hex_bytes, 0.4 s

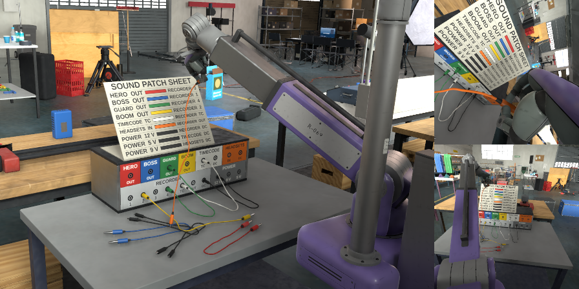R -40 246 1575, 42 88 23, -48 0 88, 0, tips 18 37 104, 19 57 103, 7 33 70, -8 29 64, -17 31 57. Base. Camera 751, 1 28 96, 100 -4 0

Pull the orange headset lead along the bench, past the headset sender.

7D88026047EE7C2808FFF800800800800800800800800800800800800800800800800800800
